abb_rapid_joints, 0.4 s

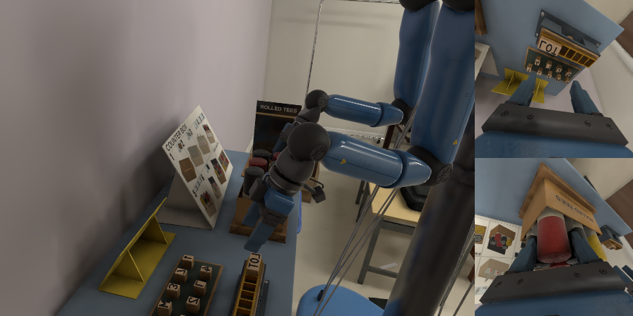R joints -26 -16 118 13 -72 -24, 386 -16 175, 34 40 -85, -76 65 0, 68. L joints 35 -12 122 6 -88 -16, 386 399 205, 37 12 -92, -31 95 0, 68. Torso joints 832. Camera 291 915 626, 23 -87 -44, -96 -28 6
T_ROB_R: MoveAbsJ [-25.6,-16.0,117.5,13.1,-72.3,-24.4], vmax, fine, tool0;
T_ROB_R: g_MoveTo 68.4;
T_ROB_L: MoveAbsJ [34.9,-11.9,122.4,6.3,-88.4,-15.5], vmax, fine, tool0;
T_ROB_L: g_MoveTo 68.2;
Set_torso [831.9];

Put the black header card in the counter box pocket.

T_ROB_R: MoveAbsJ [-25.8,-15.5,120.3,12.8,-75.4,-23.5], vmax, fine, tool0;
